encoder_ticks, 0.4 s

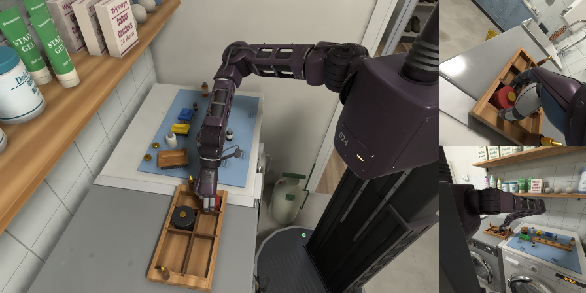R joints 71 55 -105 109 73 -30 -7, 427 -120 899, 0 -2 -100, 43 90 -2, 48, tips 13 6 104, 20 67 105, 5 67 106, -9 36 47, -18 36 43. Torso joints 756. Base. Camera 520 323 1603, -18 -67 -72, -96 27 -1
2861,2672,852,3289,2873,1708,1964,48,13,6,104,20,67,105,5,67,106,-9,36,47,-18,36,43,756,0,0,2048

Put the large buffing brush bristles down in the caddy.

2953,2746,891,3315,3079,1614,1790,61,13,2,105,20,76,106,5,77,106,-9,34,53,-17,33,48,756,0,0,2048
